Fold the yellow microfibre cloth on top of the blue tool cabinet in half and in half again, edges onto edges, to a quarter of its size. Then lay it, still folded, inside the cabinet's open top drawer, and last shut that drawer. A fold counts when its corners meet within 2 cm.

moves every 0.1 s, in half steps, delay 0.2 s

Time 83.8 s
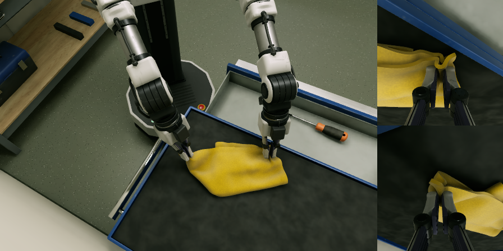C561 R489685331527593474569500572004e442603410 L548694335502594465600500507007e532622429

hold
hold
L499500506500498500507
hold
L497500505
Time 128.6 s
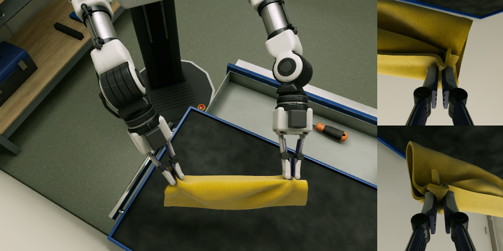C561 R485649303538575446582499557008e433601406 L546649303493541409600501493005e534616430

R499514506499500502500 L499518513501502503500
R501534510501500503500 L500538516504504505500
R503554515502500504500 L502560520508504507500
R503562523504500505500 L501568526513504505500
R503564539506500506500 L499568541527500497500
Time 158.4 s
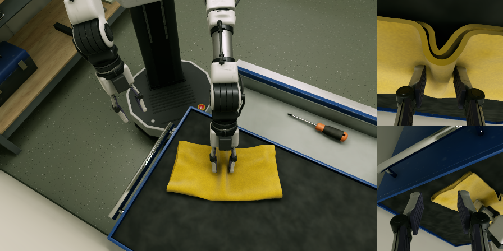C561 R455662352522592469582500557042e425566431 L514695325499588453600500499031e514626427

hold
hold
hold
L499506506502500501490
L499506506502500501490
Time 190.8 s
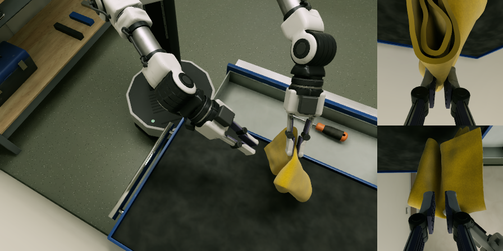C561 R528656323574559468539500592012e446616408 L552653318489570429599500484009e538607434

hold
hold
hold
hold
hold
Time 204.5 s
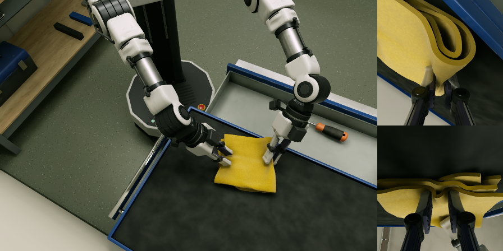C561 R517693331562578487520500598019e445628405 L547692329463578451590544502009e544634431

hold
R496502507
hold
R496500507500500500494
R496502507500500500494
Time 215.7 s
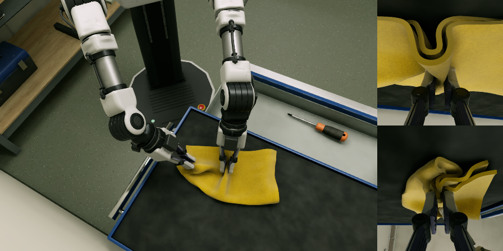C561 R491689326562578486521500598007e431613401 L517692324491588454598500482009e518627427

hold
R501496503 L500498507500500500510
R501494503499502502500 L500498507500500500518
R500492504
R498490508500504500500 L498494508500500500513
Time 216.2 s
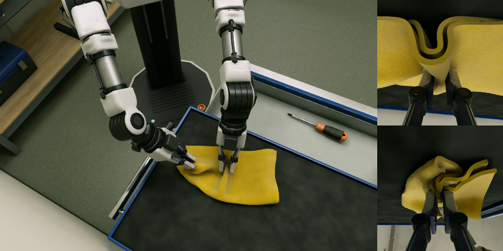C561 R491689326562578486521500598007e431613401 L516692324491588454598500482020e518626427

R492486509 L495492509
R489484512 L492488509500500500514
R485482514 L490486510
R483482518 L490482510500500500503
R481486521 L499474513
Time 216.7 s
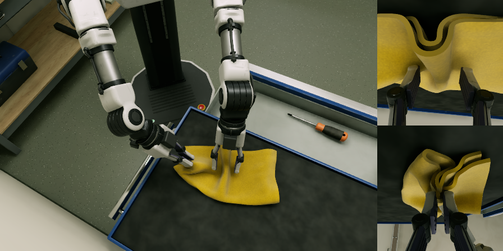C561 R489687327561578485524500597007e431609402 L516691324491588454598500482051e518626427

R482492527 L512464519500500500497
R486496529 L524456518
R488498530 L530454520500500500495
R489502528 L537458519
R492504523 L542464519500500500496
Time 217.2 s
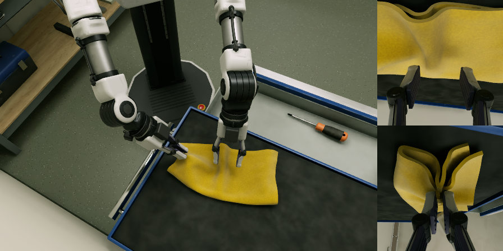C561 R485685332561578485523500597007e429601405 L518684326492588454598500482046e517617428

R494510519 L545474521
R497512514 L548478521500500500496
R498512512 L552486523
R499512511 L552490523500500500497
R499512511 L552492523
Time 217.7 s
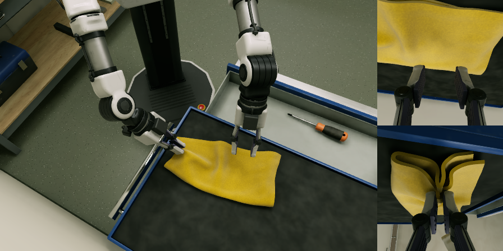C561 R483687336561578485523500597007e429598406 L528676330492588454598500482037e523607431

R497514510 L551490520
R498510508 L541492517
R499506506 L527494513
L511498509
L503498506500500500497
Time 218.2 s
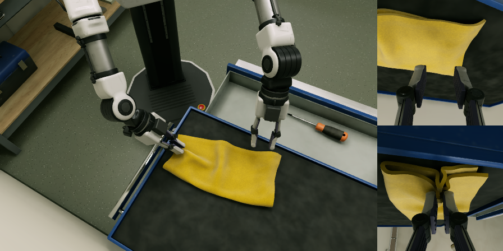C561 R483690338561578485523500597007e429599406 L540675334491588454598500482034e530603434

R498500503 L500498504
hold
hold
hold
hold
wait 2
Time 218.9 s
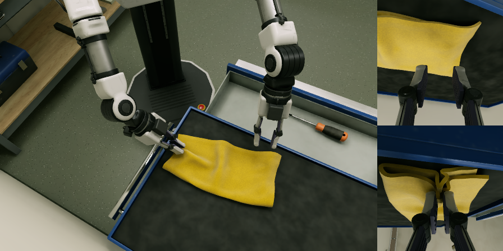C561 R483691338561578485523500597007e429599406 L542675335491588454598500482031e531602434

R499498502 L497498501
L498498499
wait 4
R500498500 L504506505
R504500498 L510514503503500499500
R507502492 L517524503
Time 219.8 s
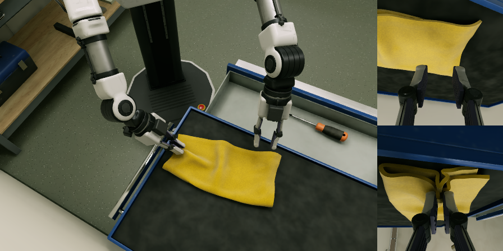C561 R483691338561578485523500597007e429599406 L541675334491588454598500482031e531603434

R510502490 L521528500505498499500
R510500490 L522532501505498499500
R509502492 L521532503505498499500
R508502491 L520530505
R508502491 L520528505504500498500
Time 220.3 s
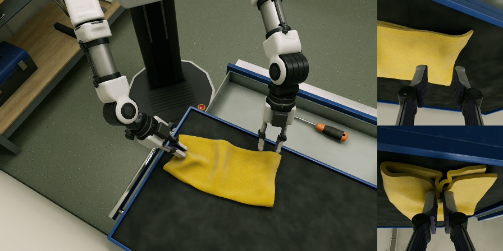C561 R485691335561578485523500597007e430602405 L546681333492590457598500483031e534610432

R507500492 L517524503
R505500496 L511516504503498499500
L504508505
R499498502
hold
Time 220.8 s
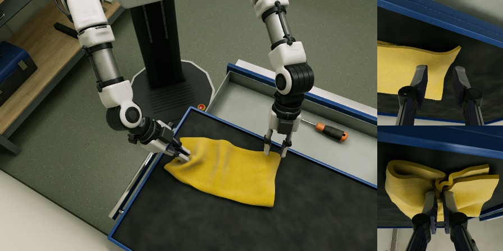C561 R487692333561578485523500597007e431606403 L550688333493591460599500483031e536618431

hold
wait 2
R500502504
R500506504
R498510503
R499510502
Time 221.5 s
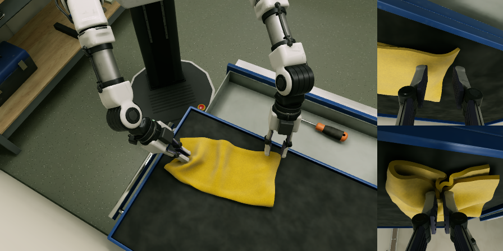C561 R487692332561578485523500597007e431606403 L551688333493591460599500484031e537618431

R498512503
R498514503
R498498503
hold
hold
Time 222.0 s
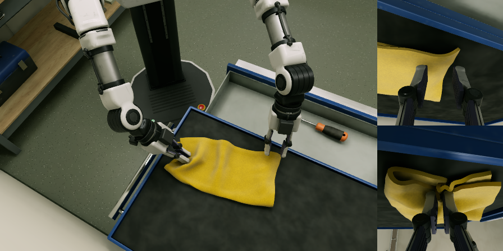C561 R487694332561578485523501597006e431607403 L550688333493591460599500484031e537618431

hold
hold
hold
R500500507500500500512
R501502510500500500523
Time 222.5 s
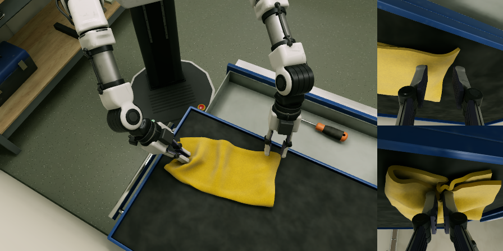C561 R487693332561578485523500597006e431607403 L550688333493591460599500484031e537618431

R502502513
R502500513500500500518
R501500514
R501500514500500500512
R502500513
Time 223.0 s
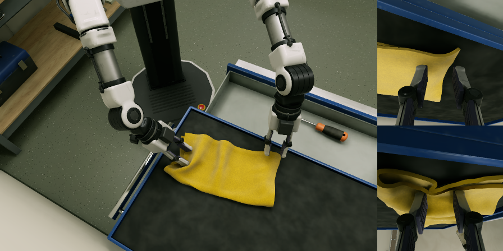C561 R487694334561578485523500597038e431606404 L550688333493591460599500484031e537618431

R502500513500500500511
R501500514
R502500513
R499500509
R499496506
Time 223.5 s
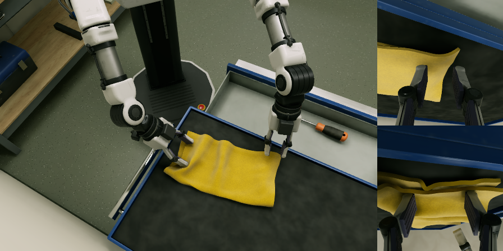C561 R488694337561578485524500597060e432604405 L551688333493591460599500484031e537618431

R498474503
R501456503
R501460503
R500482504
hold
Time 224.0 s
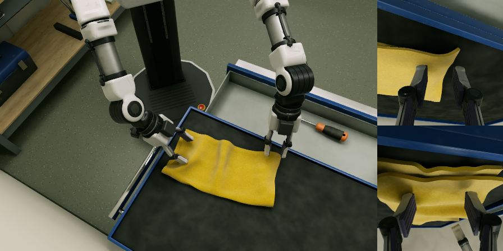C561 R488690337561578485524500597060e432601406 L551688333493591460599500484031e537618431

hold
hold
R498498503
R496498507500502500496
R494500515 L500498507497500501500
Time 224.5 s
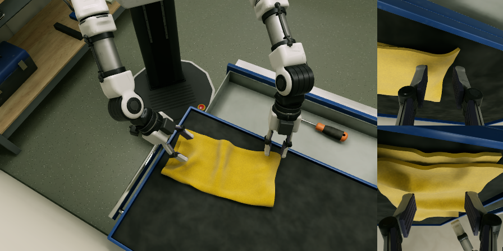C561 R488688337561578485523500597060e432600407 L551688333493591460599500484031e537618431

R489502524499504502489 L502500508495500501500
R486502529499508502500 L502502508493500500500
R484502532499510502492 L502502508493500500500
R484504537502508501500 L501502510493500500500
R484504537502508501491 L504502509493500500500
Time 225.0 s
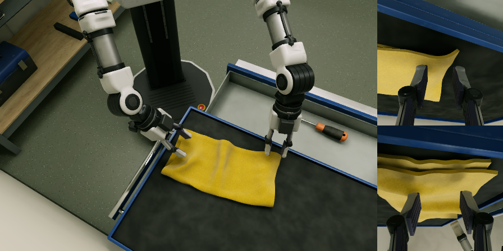C561 R486689340560578483527501596048e433596409 L551689333493590457599500484031e537616431

R483504534502508501500 L504502509493500500500
R486502529500508500497 L503502506493500500500
R489502524 L501500505495500501500
R493500517501502503500 L500498504
hold
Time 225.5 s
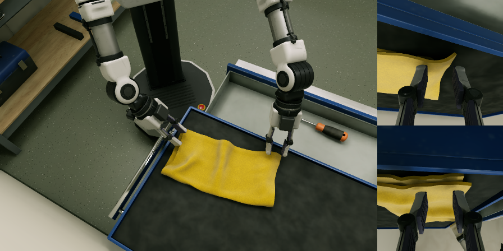C561 R483690348558579479534500594030e433590412 L552690335492587452599500484031e538612433

hold
hold
L498500503
L498506503
L498510503
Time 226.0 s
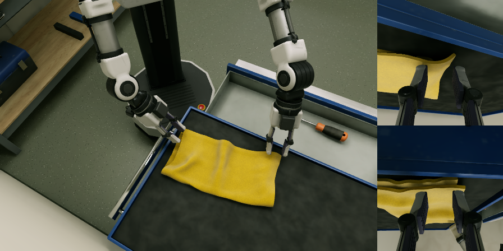C561 R482690350557579479535500594030e434589413 L552690335492587451599500484031e538611433

L498512503
L498510503
L498510503
L500510504
L500510504
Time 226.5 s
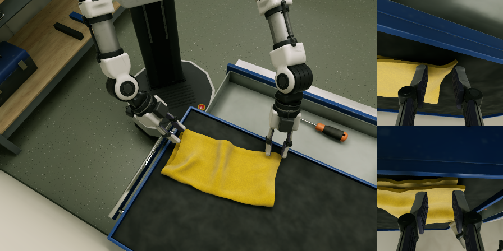C561 R482690350557579479535500594030e434589413 L552693335492587451599500484031e538613432

L500510504
L498510503498500499500
L498510503
L498512503
L495512504500500500490
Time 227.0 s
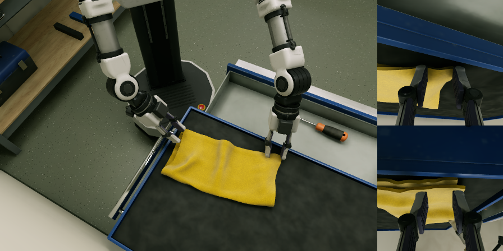C561 R482690350557579479535500594030e434589413 L552696335492587450599500484031e538615432

L498498503500500500490
hold
hold
hold
hold
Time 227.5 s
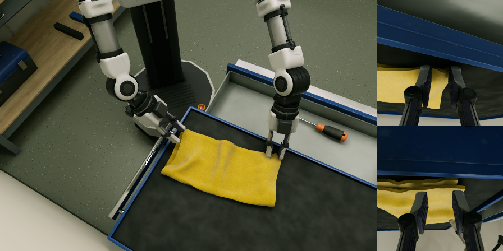C561 R482690350557579479535500594030e434589413 L552696335492586450599500484021e538615432

hold
L495500504500500500490
L491500504500500500490
L487502506500500500490
L488502505500500500494
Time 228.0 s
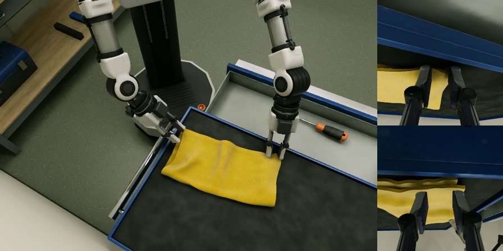C561 R482690350557579479535500594030e434589413 L552696335492586450599500484017e538615432

L493502505500500500494
hold
hold
hold
R499502502 L498500503500500500490
R497506501
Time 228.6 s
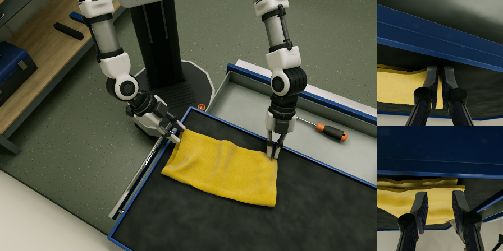C561 R482690350557579479535500594030e434589413 L550696335492586450599500484004e537614432

R496508500
R494510499
R494510499
R496510500
R497510501
